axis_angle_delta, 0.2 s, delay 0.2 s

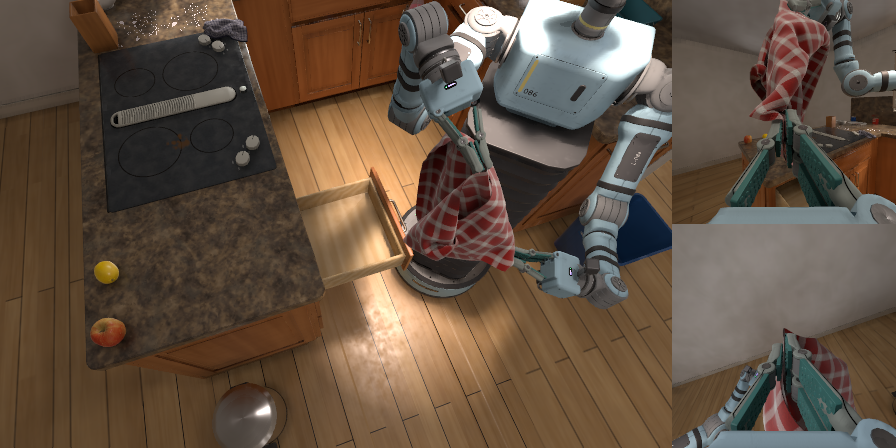R 522 -113 1503, 60 72 -35, 60 -70 -39, 2. L 515 38 1257, 20 -95 24, -98 -20 -1, 3. Camera 923 -159 1970, -39 -20 -90, -45 89 0

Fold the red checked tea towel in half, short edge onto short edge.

right position: 0.3 -0.2 0.8; rotation: 0.77 -0.62 0.14 0.6; gripper: 0.0
left position: 0.0 0.2 1.5; rotation: -0.99 0.13 0.10 0.7; gripper: 0.0
